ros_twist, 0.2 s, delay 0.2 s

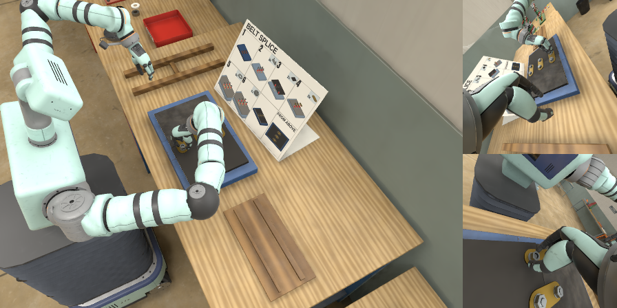R 444 -34 913, 0 0 -100, -74 68 0, 11, tips 13 23 105, 13 57 105, 5 37 62. L 426 247 1000, 0 -1 -100, -43 90 -1, 17, tips 13 -19 104, 13 -61 105, 5 -37 62. Base. Camera 287 -716 1887, 25 50 -83, 90 -44 0

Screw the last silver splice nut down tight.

right_twist: {linear: {x: 0.000, y: 0.000, z: 0.000}, angular: {x: 0.00, y: 0.00, z: 0.00}}
right_gripper: {position: 0.000}
right_thumb: {thumb_x: 0.000, thumb_y: 0.043, thumb_z: -0.012}
right_index: {index_x: 0.004, index_y: -0.040, index_z: -0.012}
right_middle: {middle_x: -0.002, middle_y: 0.002, middle_z: -0.013}
left_twist: {linear: {x: 0.000, y: 0.000, z: 0.000}, angular: {x: 0.00, y: 0.00, z: 0.00}}
left_gripper: {position: 0.017}
left_thumb: {thumb_x: 0.000, thumb_y: 0.000, thumb_z: 0.000}
left_index: {index_x: 0.000, index_y: 0.000, index_z: 0.000}
left_middle: {middle_x: 0.000, middle_y: 0.000, middle_z: 0.000}
cmd_vel: {linear: {x: 0.000, y: 0.000}, angular: {z: 0.00}}
